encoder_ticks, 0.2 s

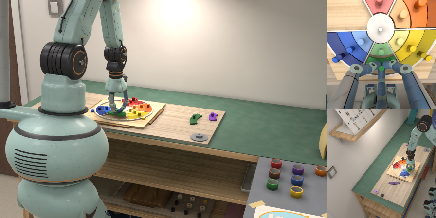R joints 2 29 130 2 12 117, 343 -15 52, 0 0 -100, -52 -86 0, 7, tips 0 -11 146, 10 6 146, -10 6 146. Torso joints 266. Base. Camera -1238 -747 734, 89 29 -36, 32 -95 2
2075,2383,3525,2072,2187,3377,7,0,-11,146,10,6,146,-10,6,146,266,0,0,2048

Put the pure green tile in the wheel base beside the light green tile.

2075,2393,3525,2073,2178,3376,0,0,-1,141,-2,-2,138,2,-2,139,266,0,0,2048
